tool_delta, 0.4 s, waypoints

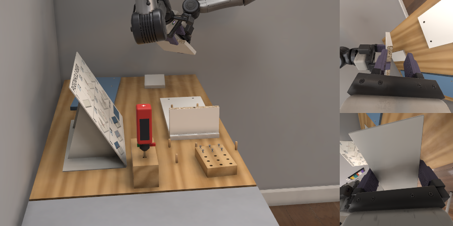R 16 480 2069, -40 75 -52, 50 66 56, 93. L 23 424 1954, 38 78 49, -53 62 -58, 42. Base. Camera 1477, 0 36 93, 100 1 0

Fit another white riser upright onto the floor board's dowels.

R489468494511494489490 L482481482509495488500 B500500500
